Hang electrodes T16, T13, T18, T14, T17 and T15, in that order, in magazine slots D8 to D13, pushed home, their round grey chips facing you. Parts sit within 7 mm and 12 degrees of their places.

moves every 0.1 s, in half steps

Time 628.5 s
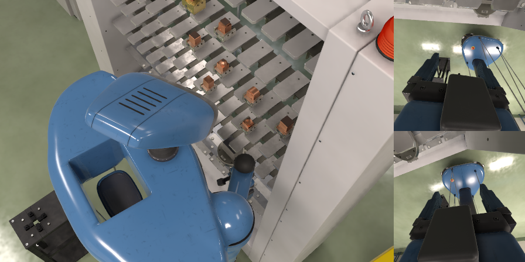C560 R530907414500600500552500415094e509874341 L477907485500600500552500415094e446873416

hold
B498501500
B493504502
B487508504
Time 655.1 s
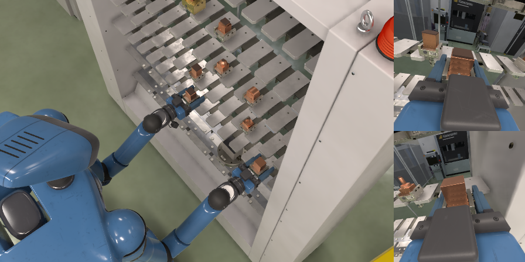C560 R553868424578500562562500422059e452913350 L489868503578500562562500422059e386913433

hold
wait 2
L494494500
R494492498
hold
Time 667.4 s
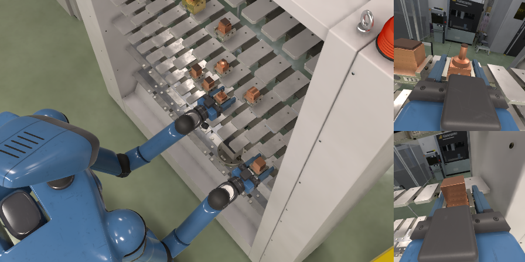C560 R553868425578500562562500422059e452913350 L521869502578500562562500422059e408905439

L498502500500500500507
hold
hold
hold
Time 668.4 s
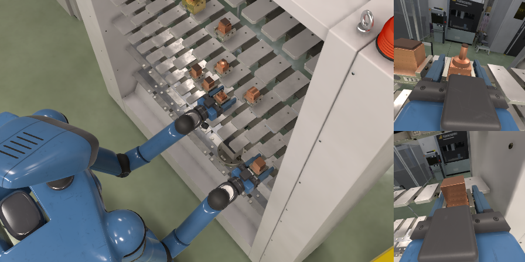C560 R552868424578500562562500422059e452913350 L521869503578500562562500422066e408905439

L474498478
L456498465
L441496454
L434496447
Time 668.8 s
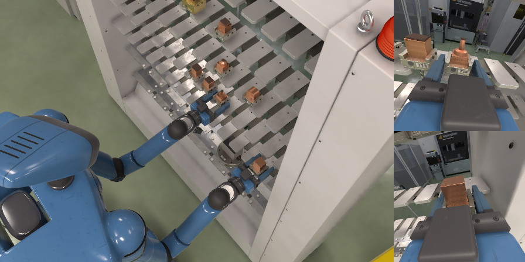C560 R553868424578500562562500422059e452913350 L512869495578500562562500422066e401909435

L437494451500500500508
L456482467
L477464482
L488436493
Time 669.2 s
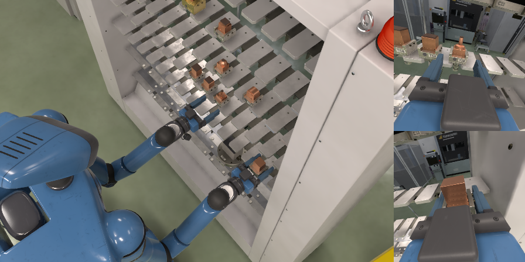C560 R552868424578500562562500422059e452913350 L502865488578500562562500422074e394911431

L494412496
L496400496
L496396496
L496396498
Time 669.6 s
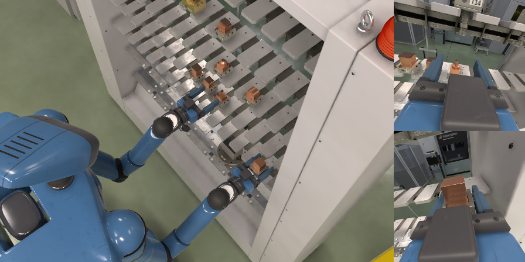C560 R552868424578500562562500422059e452913350 L502844487578500562562500422074e407906435

L496396498
L498404500
L498416500
L496440500
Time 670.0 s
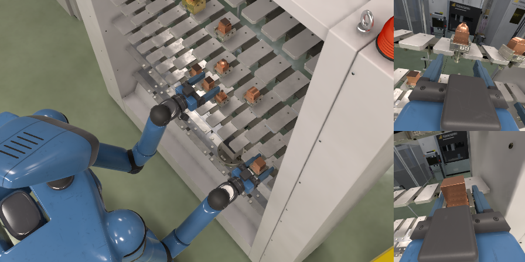C560 R552868424578500562562500422059e452913350 L502824487578501562562500422074e423895440

L496464500
L496482500
L496490500
hold
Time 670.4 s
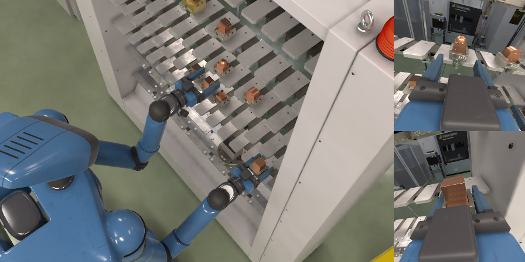C560 R552868424578500562562500422059e452913350 L502819487578501562562500422074e426892441

hold
L496498500
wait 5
L498500500
hold
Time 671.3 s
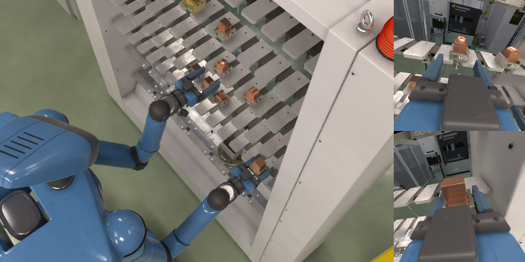C560 R552868424578500562562500422059e452913350 L502819487578500562562500422074e426892441

hold
hold
L506498506
L515498517
L530498528
